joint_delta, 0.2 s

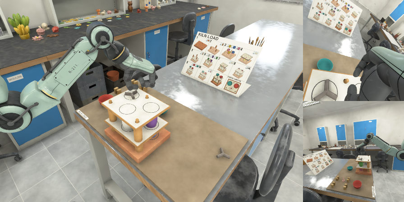R joints 11 8 120 -6 -90 8, 585 -104 241, 2 -1 -100, 93 -37 2, 12, tips 22 34 129, 23 78 131, 8 53 89, -13 48 80. Torso joints 838. Base. Camera 214 -606 645, 52 61 -60, 77 -64 0

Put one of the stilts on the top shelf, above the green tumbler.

R469470523491496517500t500500500i500500500m500500500r500500500 B500500500
